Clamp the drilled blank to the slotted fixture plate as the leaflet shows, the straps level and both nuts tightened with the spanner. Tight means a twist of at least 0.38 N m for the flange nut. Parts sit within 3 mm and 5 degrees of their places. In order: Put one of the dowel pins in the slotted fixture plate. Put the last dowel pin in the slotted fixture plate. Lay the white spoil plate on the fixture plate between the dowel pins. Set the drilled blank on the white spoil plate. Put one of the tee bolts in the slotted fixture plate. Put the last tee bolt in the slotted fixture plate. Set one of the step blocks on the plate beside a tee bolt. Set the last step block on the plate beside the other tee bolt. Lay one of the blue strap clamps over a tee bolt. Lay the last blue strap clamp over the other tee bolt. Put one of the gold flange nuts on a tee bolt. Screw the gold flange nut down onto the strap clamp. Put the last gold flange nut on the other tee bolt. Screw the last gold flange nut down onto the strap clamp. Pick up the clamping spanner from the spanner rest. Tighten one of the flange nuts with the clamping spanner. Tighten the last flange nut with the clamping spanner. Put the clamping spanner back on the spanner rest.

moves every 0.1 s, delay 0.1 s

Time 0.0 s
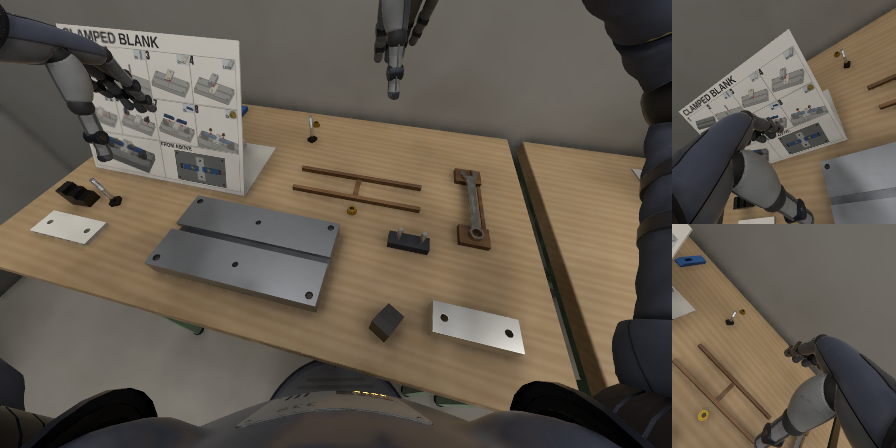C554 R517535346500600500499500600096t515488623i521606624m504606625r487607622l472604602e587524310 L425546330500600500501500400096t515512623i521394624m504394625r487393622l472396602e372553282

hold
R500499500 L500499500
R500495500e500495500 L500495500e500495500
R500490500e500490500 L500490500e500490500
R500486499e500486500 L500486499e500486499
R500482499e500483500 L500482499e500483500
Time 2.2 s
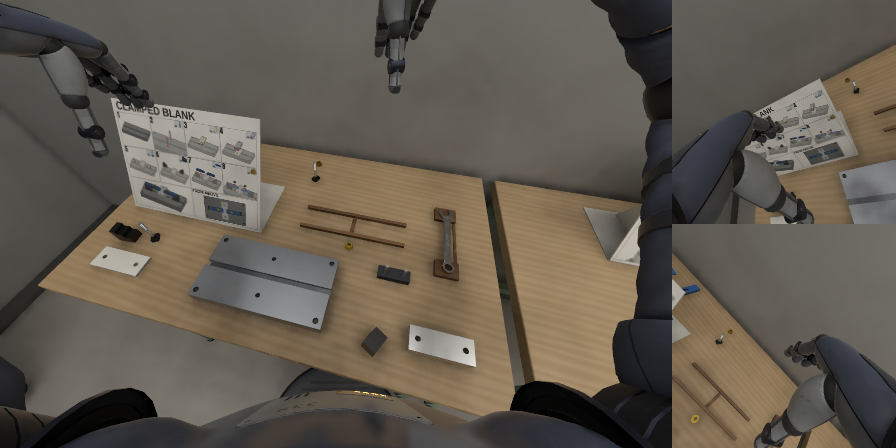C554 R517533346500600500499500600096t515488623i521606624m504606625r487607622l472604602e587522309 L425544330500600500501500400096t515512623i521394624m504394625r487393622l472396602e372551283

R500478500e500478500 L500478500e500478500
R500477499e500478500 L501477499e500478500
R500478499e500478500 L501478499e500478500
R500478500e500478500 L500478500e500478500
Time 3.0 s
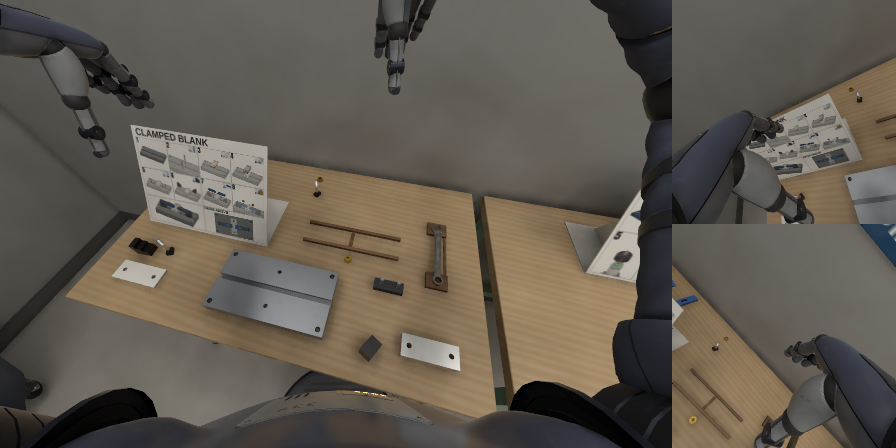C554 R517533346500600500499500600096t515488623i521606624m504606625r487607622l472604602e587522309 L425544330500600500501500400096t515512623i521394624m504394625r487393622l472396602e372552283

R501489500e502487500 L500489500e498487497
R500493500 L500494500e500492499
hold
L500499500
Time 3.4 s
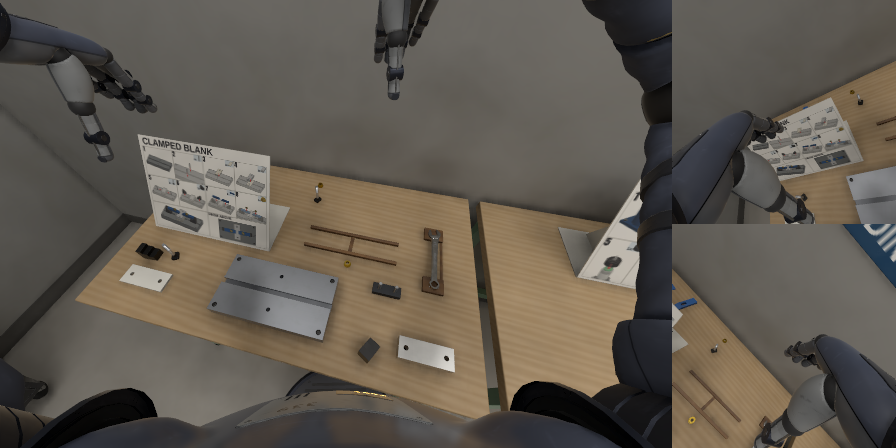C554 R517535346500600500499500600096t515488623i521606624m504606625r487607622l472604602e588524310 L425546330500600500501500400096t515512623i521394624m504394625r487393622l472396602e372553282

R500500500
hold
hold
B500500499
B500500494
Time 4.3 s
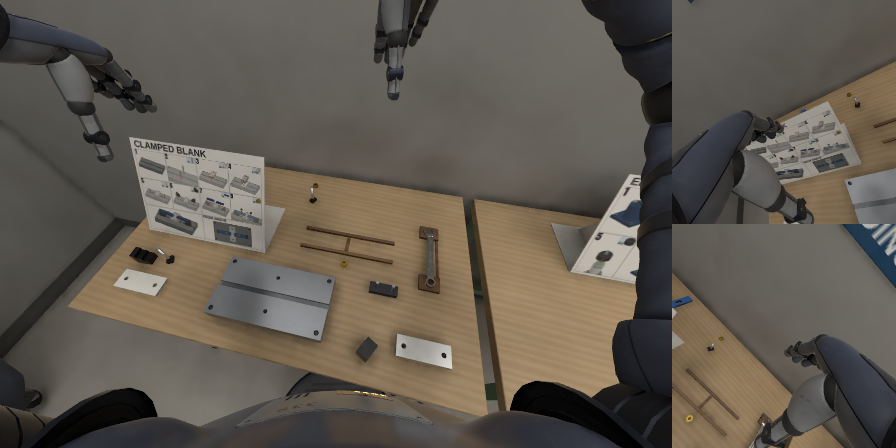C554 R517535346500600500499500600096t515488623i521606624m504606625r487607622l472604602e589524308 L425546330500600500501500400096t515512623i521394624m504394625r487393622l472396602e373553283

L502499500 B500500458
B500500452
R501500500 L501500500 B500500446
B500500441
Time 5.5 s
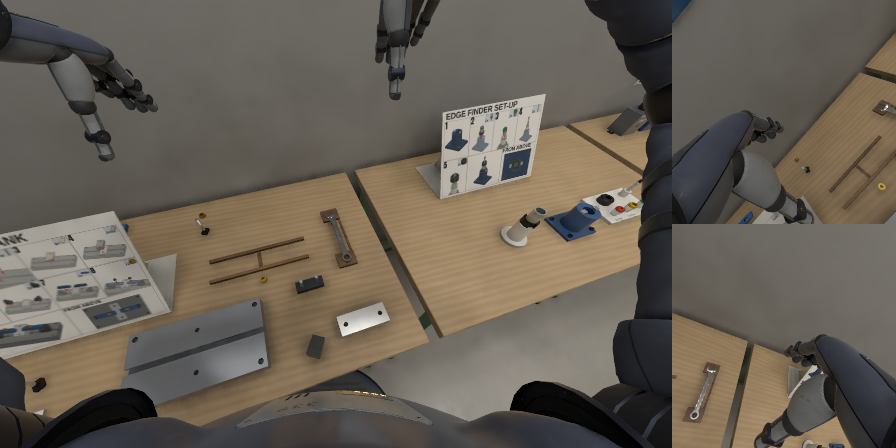C554 R517535346500600500499500600096t515488623i521606624m504606625r487607622l472604602e591524306 L425546330500600500501500400096t515512623i521394624m504394625r487393622l472396602e374553286

B500500415
L501500499 B500500415
B500500416
B500500418
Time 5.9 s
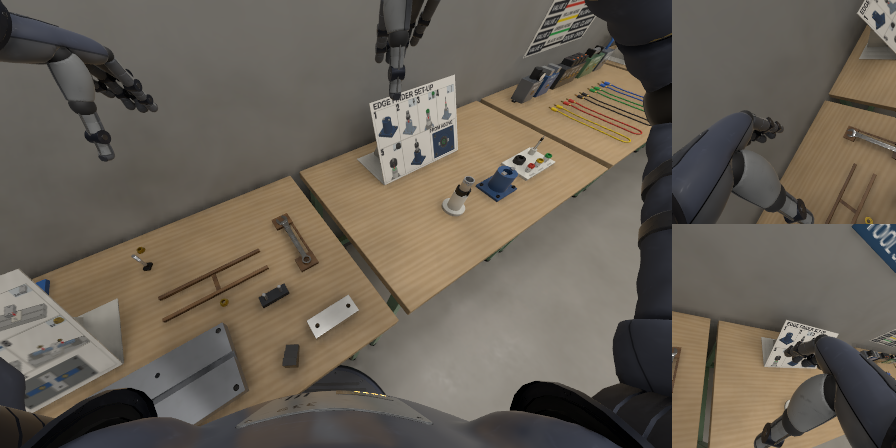C554 R517535346500600500499500600096t515488623i521606624m504606625r487607622l472604602e591524306 L425546330500600500501500400096t515512623i521394624m504394625r487393622l472396602e374553286

B500500420
B500500422
B500500425
B500500430
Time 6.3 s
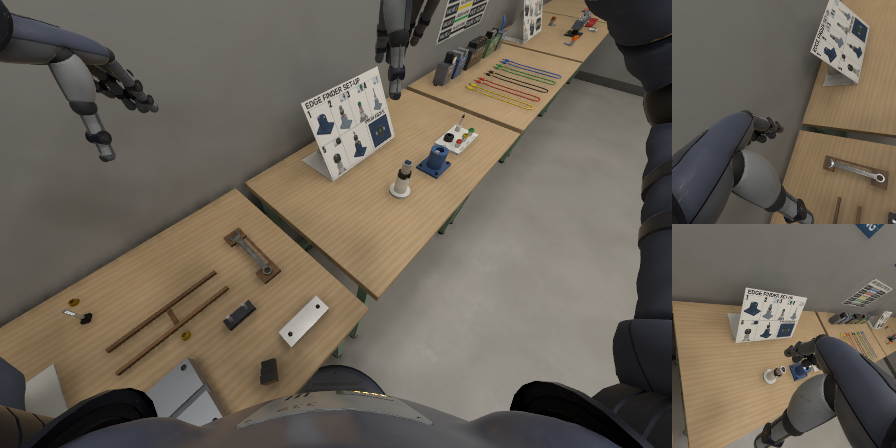C554 R517535346500600500499500600096t515488623i521606624m504606625r487607622l472604602e588524309 L425546330500600500501500400096t515512623i521394624m504394625r487393622l472396602e372553282

B500500435
B500500439
B500500444
B500500450
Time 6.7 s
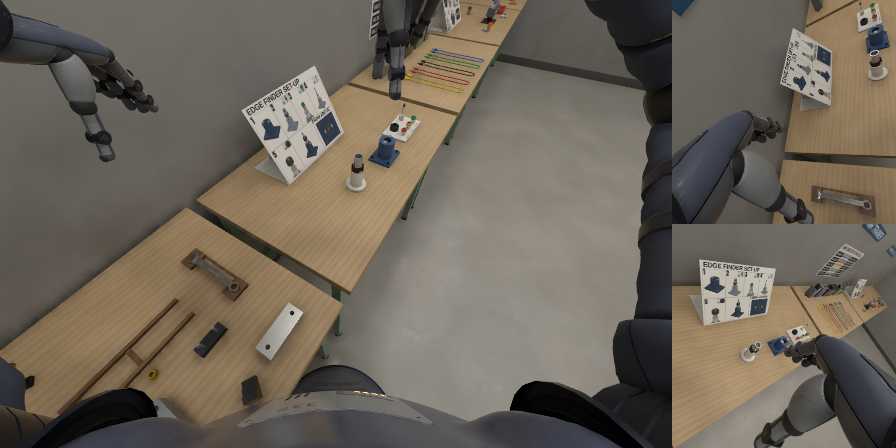C554 R517535346500600500499500600096t515488623i521606624m504606625r487607622l472604602e588524309 L425546330500600500501500400096t515512623i521394624m504394625r487393622l472396602e372553282

R499500500 B500500457
L499500499 B500500464
B500500471
L498500499 B500500477
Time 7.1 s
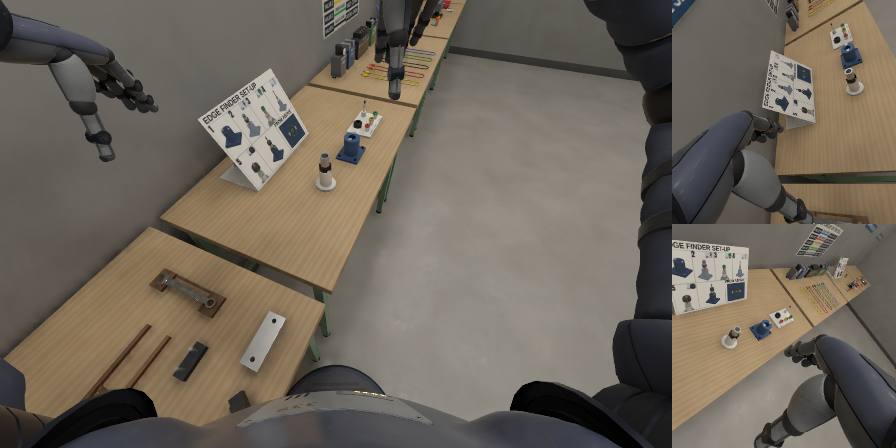C554 R517535346500600500499500600096t515488623i521606624m504606625r487607622l472604602e588524308 L425546330500600500501500400096t515512623i521394624m504394625r487393622l472396602e372553283

B500500484
R498499500 B500500492
B497500498
R499500500 B487500500
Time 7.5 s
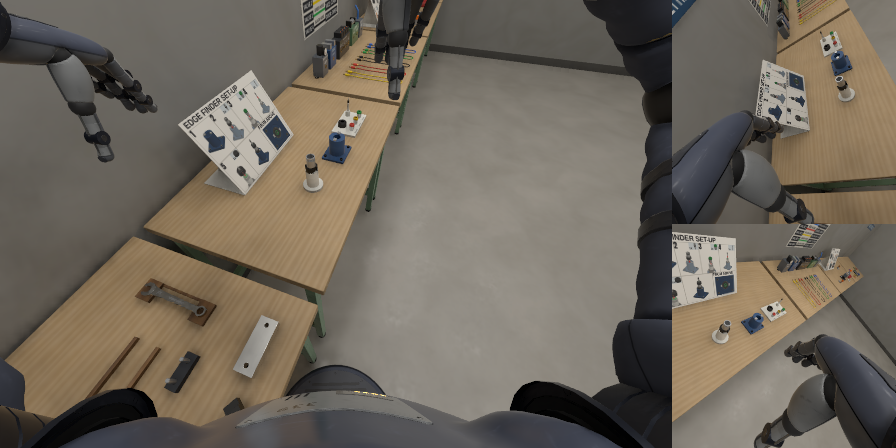C554 R517535346500600500499500600096t515488623i521606624m504606625r487607622l472604602e587524309 L425546330500600500501500400096t515512623i521394624m504394625r487393622l472396602e372553282

L499499498 B474500501
B461500501
B451500501
B443500500
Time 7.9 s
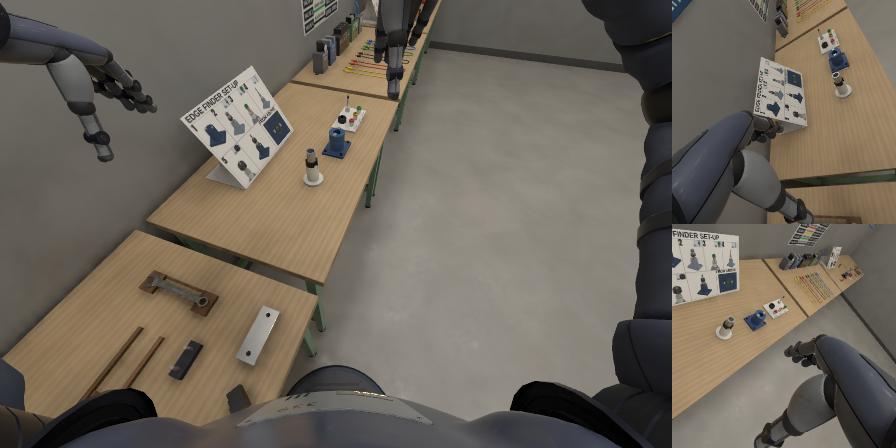C554 R517535346500600500499500600096t515488623i521606624m504606625r487607622l472604602e588524305 L425546329500600499501499400096t515512623i521394624m504394625r487393622l472396602e372553277

B438500500
B437500500
B441500500
B447500500
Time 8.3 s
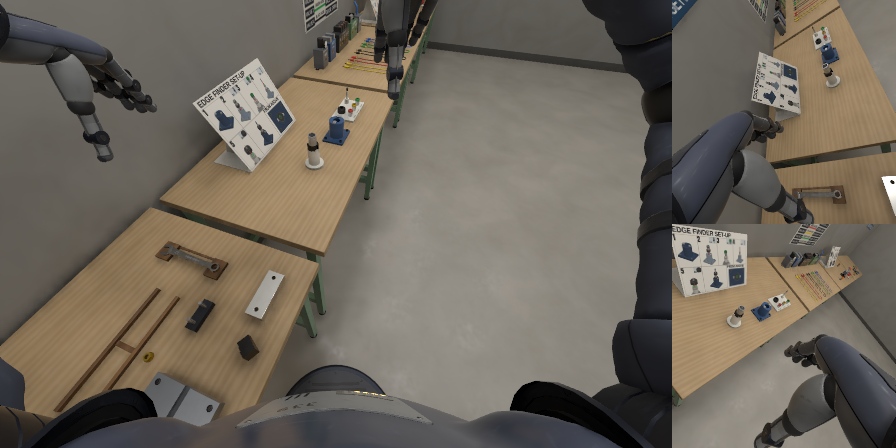C554 R517535346500600500499500600096t515488623i521606624m504606625r487607622l472604602e588524307 L425546330500600500501500400096t515512623i521394624m504394625r487393622l472396602e372553279

B456500500
L500501503 B467500501
B481500501
hold
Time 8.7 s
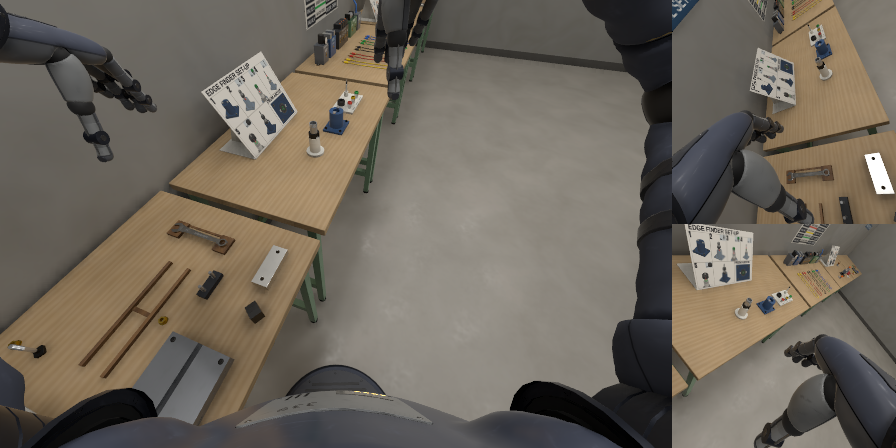C553 R517534346500600501499499600096t515488623i521606624m504606625r487607622l472604602e587524311 L425546330500600500501500400096t515512623i521394624m504394625r487393622l472396602e372553283

B500500506
B501500514
B500500523
B500500531
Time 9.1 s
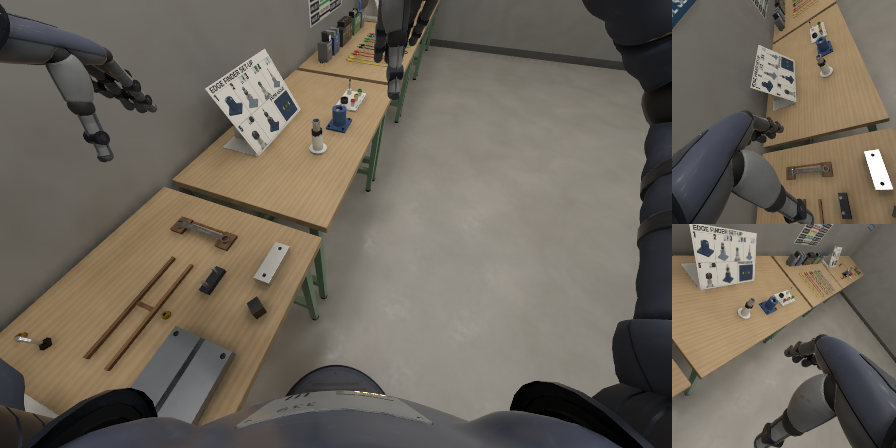C554 R517535346500600500499500600096t515488623i521606624m504606625r487607622l472604602e587524308 L425546330500600500501500400096t515512623i521394624m504394625r487393622l472396602e372553281

L498498495 B500500540
R498499498 B500500547
L499501501 B500500553
R499501502 B500500559
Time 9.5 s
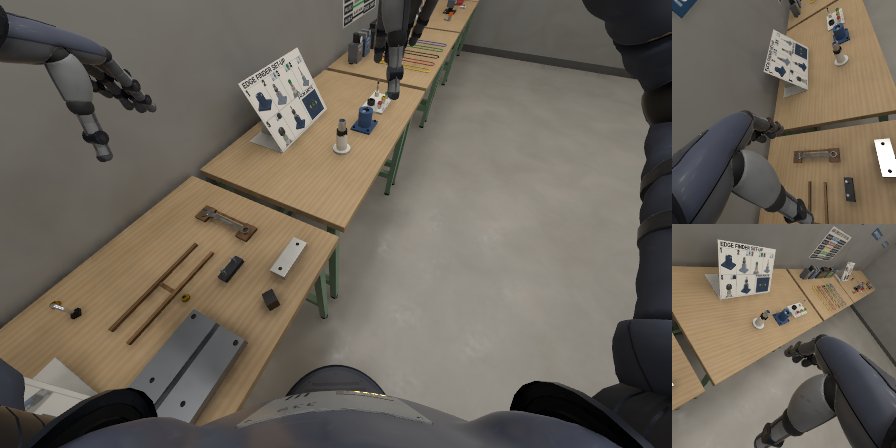C554 R517535346500600500499500600096t515488623i521606624m504606625r487607622l472604602e586524312 L425546330500600500501500400096t515512623i521394624m504394625r487393622l472396602e371553279

B500500565
L499499498 B500500570
B500500575
R499499499 B500500578
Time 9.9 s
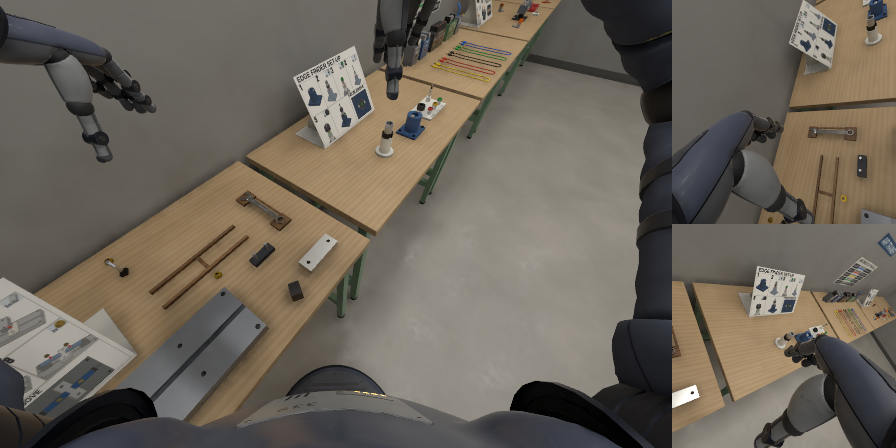C554 R516535346500600500499500600096t515488623i521606624m504606625r487607622l472604602e585524312 L424546329500600500501500400096t515512623i521394624m504394625r487393622l472396602e370553278

B500500581
L500500500 B500500583
B500500584
B500500583
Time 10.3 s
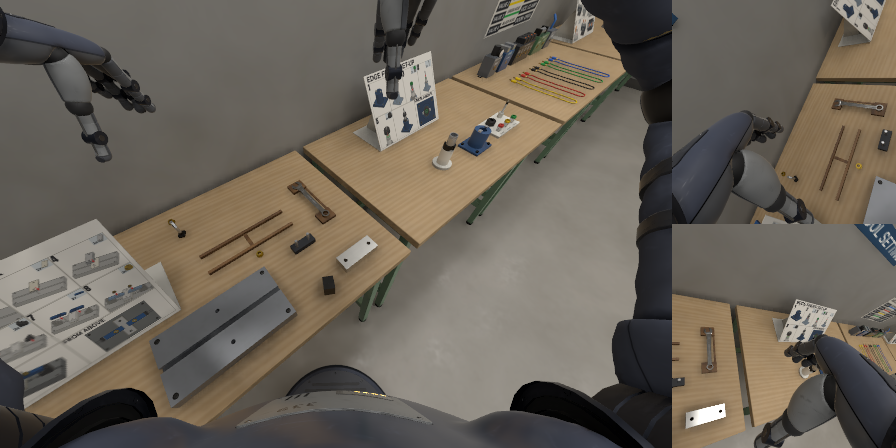C554 R516535346500600500499500600096t515488623i521606624m504606625r487607622l472604602e584524312 L424546329500600500501500400096t515512623i521394624m504394625r487393622l472396602e370553277

B500500583
B500500582
B500500579
B500500575
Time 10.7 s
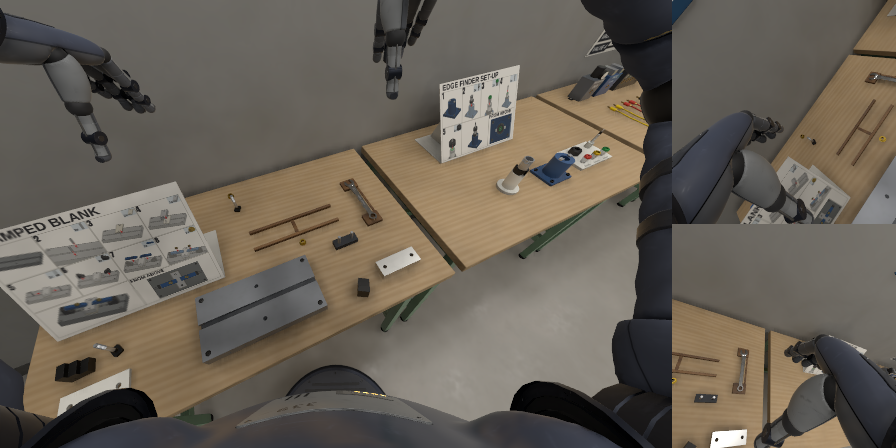C554 R516535346500600500499500600096t515488623i521606624m504606625r487607622l472604602e585524312 L424546329500600500501500400096t515512623i521394624m504394625r487393622l472396602e370553278

B500500571
B500500567
B500500561
B500500554
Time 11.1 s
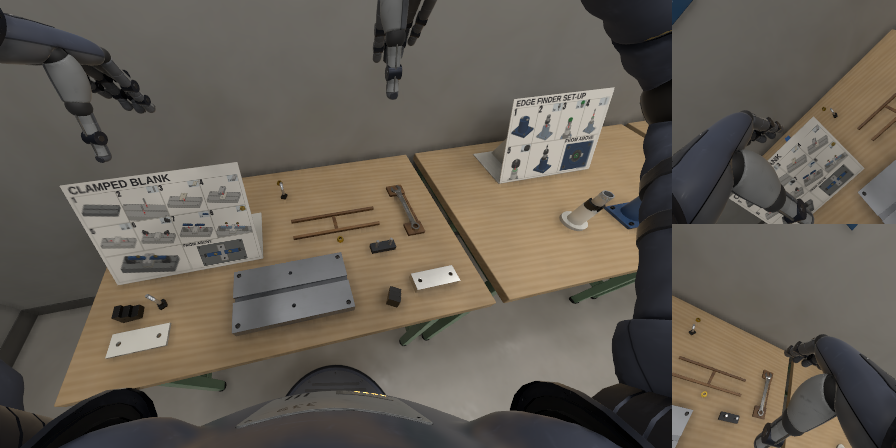C554 R516535346500600500499500600096t515488623i521606624m504606625r487607622l472604602e585524311 L424546329500600500501500400096t515512623i521394624m504394625r487393622l472396602e370553279

B500500547
L502500500 B500500541
R502500500 B500500533
B500500525
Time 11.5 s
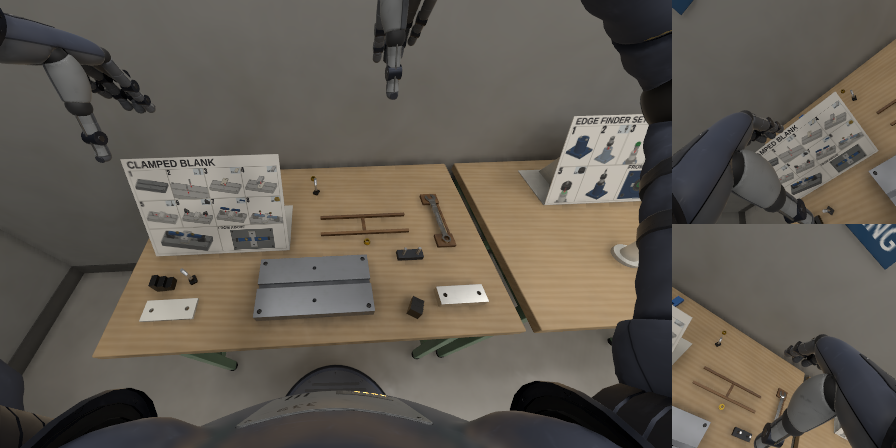C554 R516535346500600500499500600096t515488623i521606624m504606625r487607622l472604602e586524311 L425546329500600500501500400096t515512623i521394624m504394625r487393622l472396602e371553280

B500500516
R502500499 L502499501 B500500508
hold
R502500500
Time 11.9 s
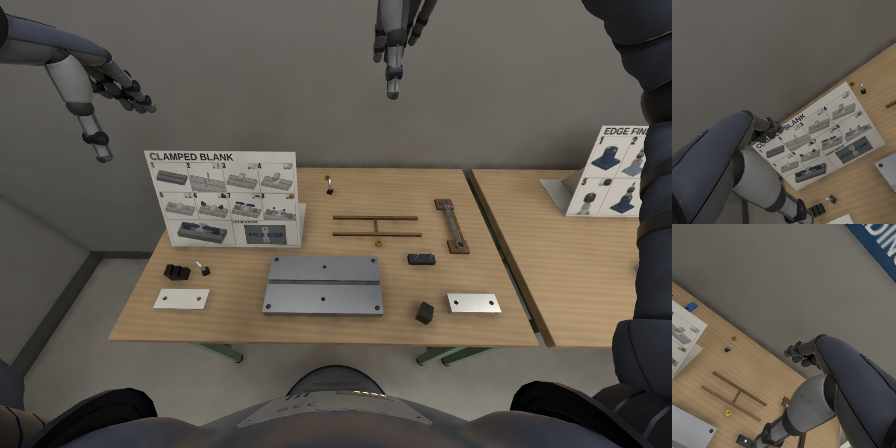C554 R517535346500600500499500600096t515488623i521606624m504606625r487607622l472604602e588524310 L425546330500600500501500400096t515512623i521394624m504394625r487393622l472396602e372553282

hold
hold
hold
hold
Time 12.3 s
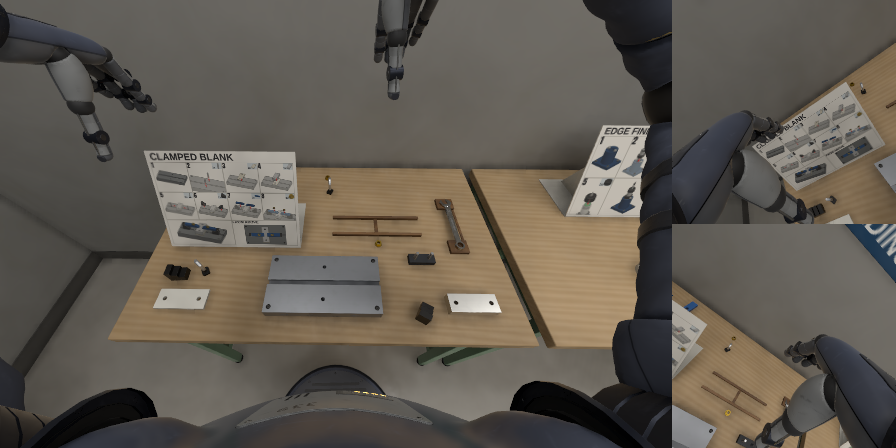C554 R517535346500600500499500600096t515488623i521606624m504606625r487607622l472604602e588524309 L425546330500600500501500400096t515512623i521394624m504394625r487393622l472396602e372553282

Rr500497501
Ri501500500m501500500r500476499l501488505
Ri502500500m502500500r501442481l505457504
Rr502440455l507437481
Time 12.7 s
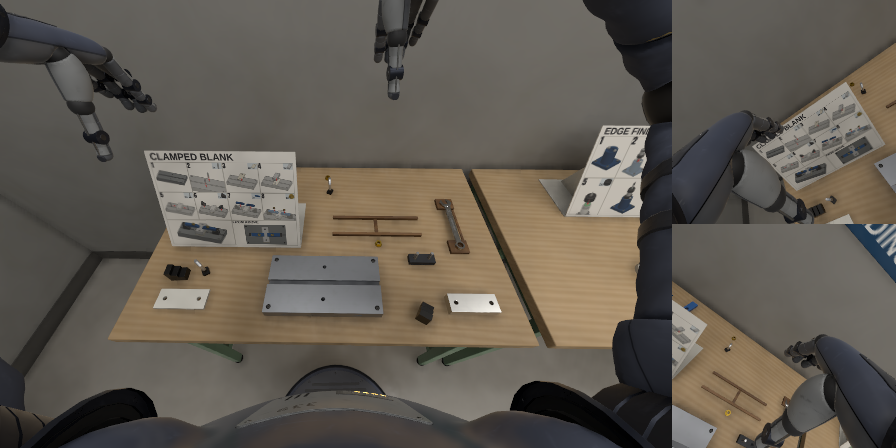C554 R517535346500600500499500600096t515488623i522605624m504606625r487591622l473597606e588524309 L425546330500600500501500400096t515512623i521394624m504394625r487393622l472396602e372553282

Ri502500500r502461450l505449456
Rl503477458
Rr501499488
Rl500502493
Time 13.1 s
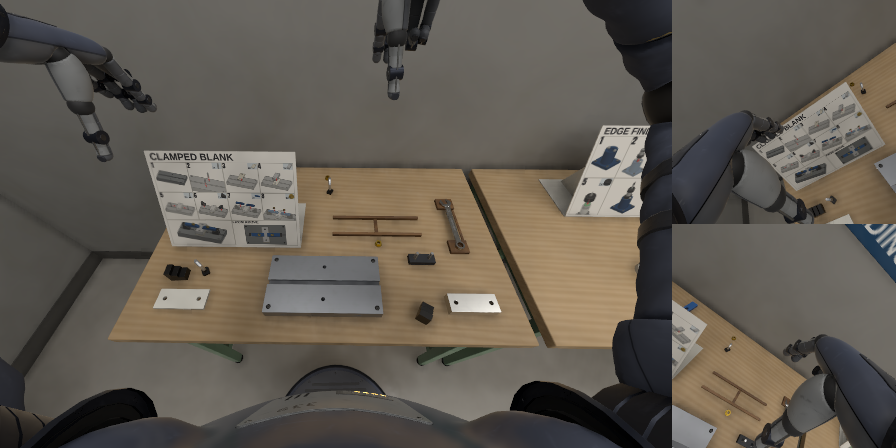C554 R517535346500600500499500600096t515488623i524605624m506606625r489540571l478538566e588524309 L425546330500600500501500400096t515512623i521394624m504394625r487393622l472396602e372553282

Rr501500498l500501496 L498505498e495501492
Rr500500498l500501497 L491521493500501500500e481500466
Rr500500496l501500498 L482537488500502500500e473501443
L476548483500503500500e470499422
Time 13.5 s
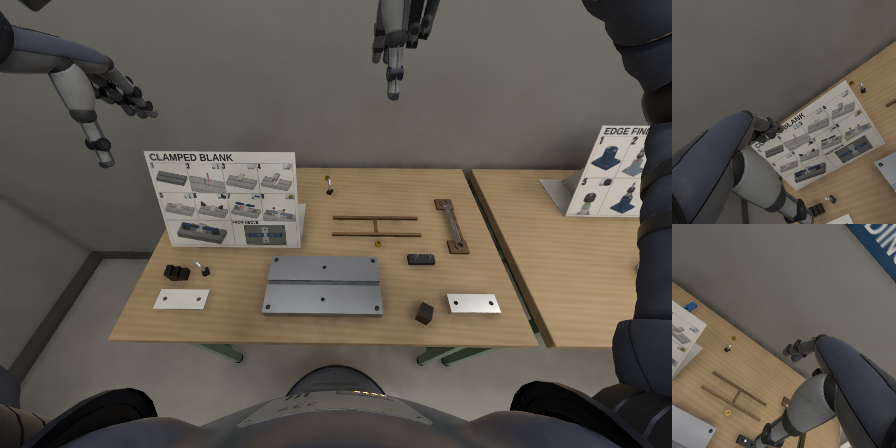C554 R517535346500600500499500600096t515488623i524605624m506606625r490540569l478539561e587524309 L422552328500600500500500400096t515512623i521394624m504394625r487393622l472396602e365554269

L473554482500504500500
L473556481500504500500
L475556482500504500500
L476555483501504500500e507456435
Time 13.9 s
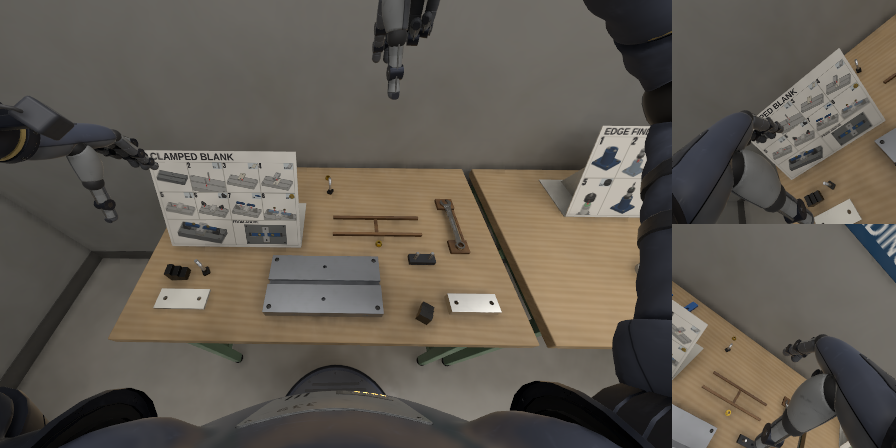C554 R517534346500600500499500600096t515488623i524605624m506606625r490540566l479539560e588524310 L413572322500600499495499400096t515512623i521394624m504394625r487393622l472396602e359547241

L474555483501504499500
L473556483501504499500
L472557483500503500500
L473556482500503500500
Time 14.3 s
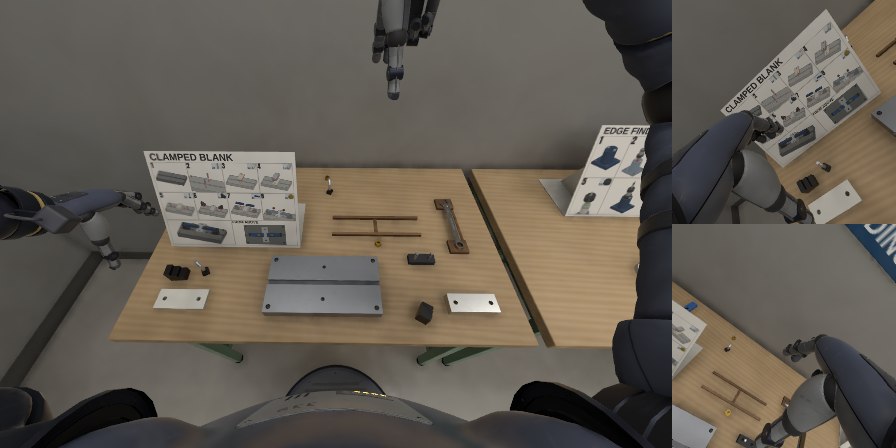C554 R517535346500600500499500600096t515488623i524605624m506606625r490540566l479539560e587524310 L400599314500600500488500401096t515512623i521394624m504394625r487393622l472396602e363530219

R499500500 L475551483500503500500
L481540487500503500500
R501500500 L488526492
L495512496
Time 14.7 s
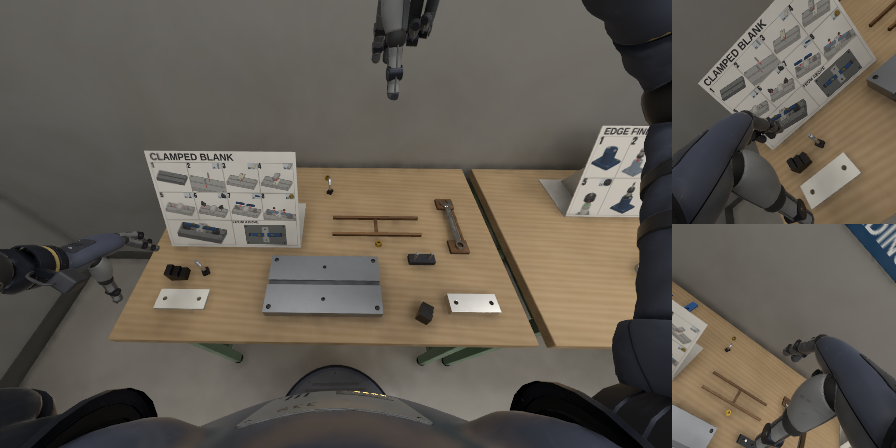C554 R517535346500600500499500600096t515488623i524605624m506606625r490540566l479539560e588524310 L390619307500600500484500401096t515512623i521394624m504394625r487393622l472396602e363529220

L499504499
L500500500
hold
hold
R499501499499500501500 L500500500500501500500
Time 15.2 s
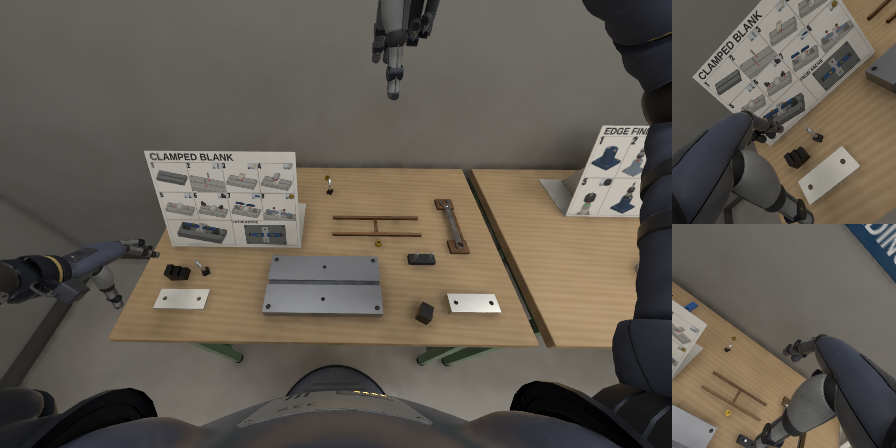C554 R517535346500600500499500600096t515488623i524605624m506606625r490540566l479539560e588524309 L390621307500600500484500401096t515512623i521394624m504394625r487393622l472396602e363529220

R496503498498499503500
R491506496496497506500
R487509493494497510500e503508501
R483511490491496513500e505511501
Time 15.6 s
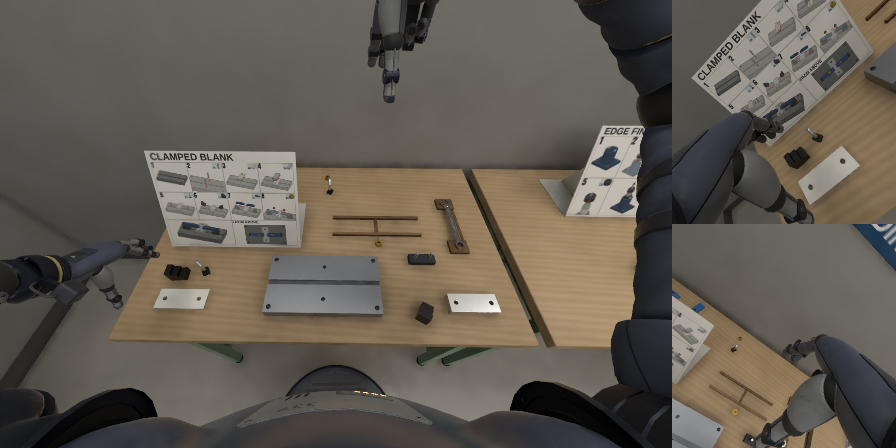C554 R514537345494600496496504600096t515488623i524605624m506606625r490540566l479539560e588526310 L390621307500600500483500401096t515512623i521394624m504394625r487393622l472396602e363529220

R480512487489495516500e504514502
R476511483486495519500e505517502
R474509479483496522500e507519501
R473506475480497524500e507522501
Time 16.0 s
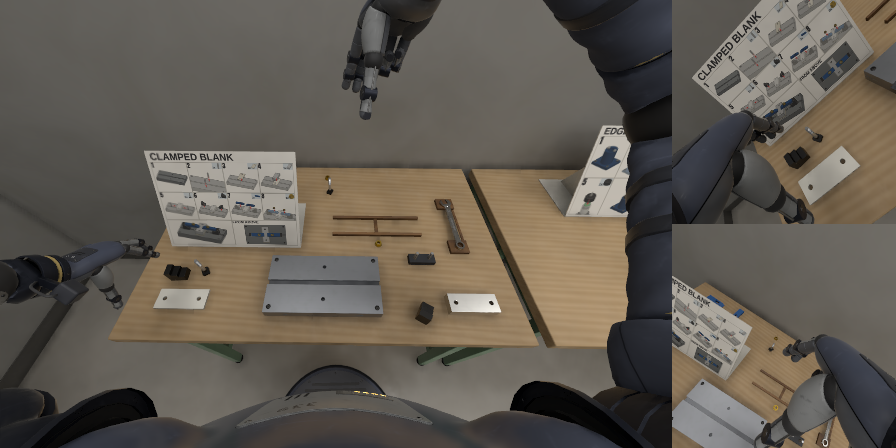C554 R505541339474594480488517598096t515488623i524605624m506606625r490540566l479539560e590531311 L390621307500600500483500401096t515512623i521394624m504394625r487393622l472396602e363529220

R473500471476497527500e508524500
R474492469472498529500e508529500
R477484469468500531500e509529498
R482475471464501532500e510531496
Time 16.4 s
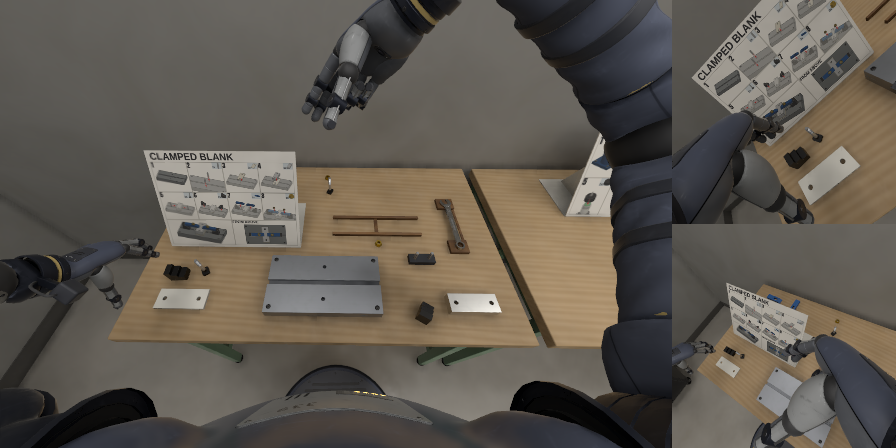C554 R492540326443566451473542587096t515488623i524605624m506606625r490540566l479539560e593541311 L390621307500600500483500401096t515512623i521394624m504394625r487393622l472396602e363529220

R489467476460502532500e509533495
R496459484455503532500e510533493
R505454494451504532500e511536490
R515453506447504532500e510537488
